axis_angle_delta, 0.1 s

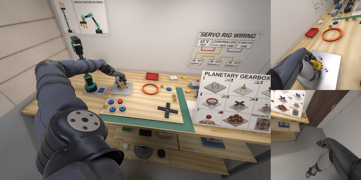R 388 -434 268, 0 0 -100, 100 0 0, 96, tips 15 -12 123, 21 106 124, 4 106 125, -13 107 122, -28 104 102. L 432 649 38, 2 -24 -97, -100 -7 0, 18, tips 15 -23 124, 16 -68 125, 6 -45 63, -10 -42 56, -22 -42 51. Base. Head 52 40. Camera 103 67 547, 47 60 -64, 79 -62 0

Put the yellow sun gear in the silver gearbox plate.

right position: 0.0 0.0 0.0
left position: 0.0 0.0 -0.1; gripper: 0.3; thumb: 0.2 -2.3 -0.6; index: 0.3 2.1 -0.7; middle: 0.0 0.0 0.0; ring: 0.0 0.0 0.0; little: 0.0 0.0 0.0
base: 0.0 0.0 0.0
